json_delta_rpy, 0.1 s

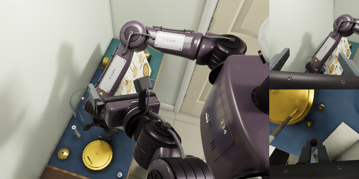R 463 -158 62, -16 -7 -98, 42 -91 0, 13. L 402 -45 592, 42 -83 -36, -90 -34 -27, 110. Base. Camera 347 255 1017, 2 -57 -82, -100 -3 0

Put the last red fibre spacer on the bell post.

{"right": {"position": {"x": -2.9, "y": 2.6, "z": 4.2}, "grip": 0.06}}
